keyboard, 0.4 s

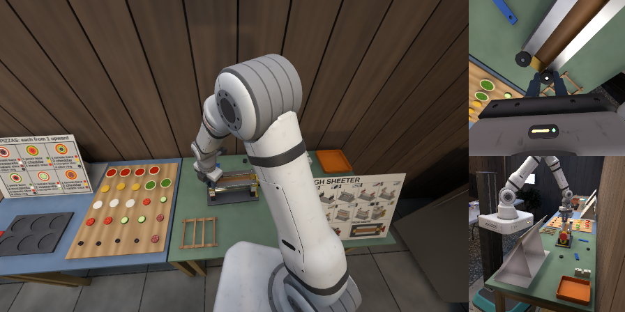R -101 659 405, 0 100 0, 80 0 -60, 25. Base. Camera 810, 0 76 65, 100 0 0

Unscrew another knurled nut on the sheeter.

> q40 z15
